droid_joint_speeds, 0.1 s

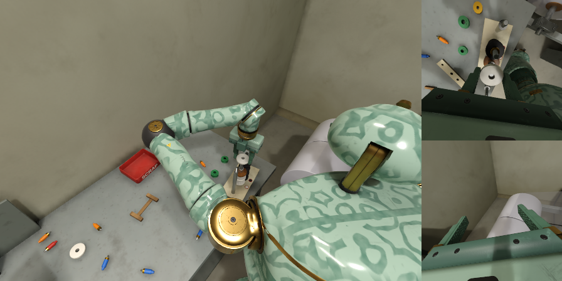R joints 26 4 13 144 148 106 145, 520 -342 1007, 92 -20 -34, -21 -98 2, 110. L joints 114 38 -90 121 -114 112 10, 415 128 980, -1 0 -100, -60 -80 0, 49. Torso joints 242. Base. Camera -115 312 1594, 72 -8 -69, -11 -99 1

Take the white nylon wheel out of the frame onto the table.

[0.00, 0.00, 0.00, -0.01, 0.00, 0.00, 0.00, 0.00, 0.09, -0.03, 0.04, -0.07, 0.07, 0.08, -0.07, 0.65, 0.000, 0.000, 0.000, 0.00]
